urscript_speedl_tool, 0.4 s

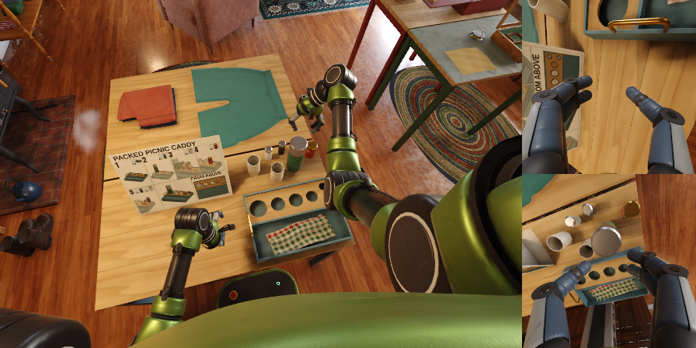R 165 733 579, 0 100 0, 100 0 2, 51, tips 0 -34 145, 12 33 147, -12 33 147. L -151 884 244, 11 87 49, 25 45 -86, 48, tips 0 33 146, 12 -31 147, -12 -32 147. Base. Camera 1814, 0 89 46, 100 0 0

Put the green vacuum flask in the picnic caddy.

speedl(in_tool([0.005, -0.006, 0.002, -0.01, 0.00, 0.00]), a=5) # right
rq_move(151) # right
set_thumb([0.000, 0.000, 0.000]) # right
set_index([0.000, 0.000, 0.000]) # right
set_middle([0.000, 0.000, 0.000]) # right
speedl(in_tool([-0.004, -0.004, 0.004, -0.01, 0.00, 0.00]), a=5) # left
rq_move(158) # left
set_thumb([0.000, 0.000, 0.000]) # left
set_index([0.000, 0.000, 0.000]) # left
set_middle([0.000, 0.000, 0.000]) # left
set_base([0.000, -0.001, 0.001])
